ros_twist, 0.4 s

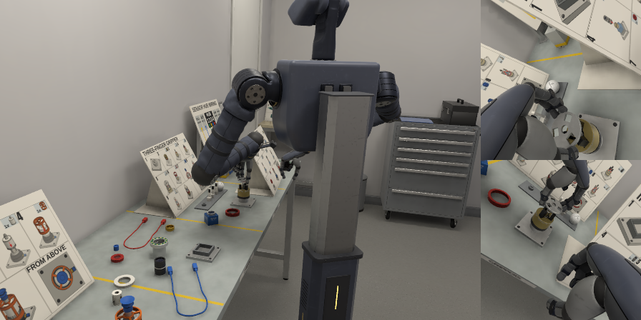R 432 -66 125, 1 0 -100, 53 85 1, 16, tips 15 25 124, 15 69 126, 7 43 74, -10 40 66, -21 39 60. L 462 134 117, 1 2 -100, -97 -22 -1, 48, tips 15 -13 124, 24 -77 126, 7 -77 126, -10 -43 56, -22 -42 51. Base. Camera -1066 547 632, 93 -24 -26, -24 -97 2

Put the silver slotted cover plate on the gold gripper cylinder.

right_twist: {linear: {x: 0.000, y: 0.000, z: 0.000}, angular: {x: 0.00, y: 0.00, z: 0.00}}
right_gripper: {position: 0.016}
right_thumb: {thumb_x: 0.000, thumb_y: 0.000, thumb_z: 0.000}
right_index: {index_x: 0.000, index_y: 0.000, index_z: 0.000}
right_middle: {middle_x: 0.000, middle_y: 0.000, middle_z: 0.000}
right_ring: {ring_x: 0.000, ring_y: 0.000, ring_z: 0.000}
right_little: {little_x: 0.000, little_y: 0.000, little_z: 0.000}
left_twist: {linear: {x: -0.001, y: 0.000, z: -0.041}, angular: {x: 0.03, y: 0.01, z: 0.02}}
left_gripper: {position: 0.033}
left_thumb: {thumb_x: 0.001, thumb_y: 0.000, thumb_z: 0.000}
left_index: {index_x: 0.000, index_y: 0.000, index_z: 0.000}
left_middle: {middle_x: 0.000, middle_y: 0.000, middle_z: 0.000}
left_ring: {ring_x: 0.000, ring_y: 0.000, ring_z: 0.000}
left_little: {little_x: 0.000, little_y: 0.000, little_z: 0.000}
cmd_vel: {linear: {x: 0.000, y: 0.000}, angular: {z: 0.000}}
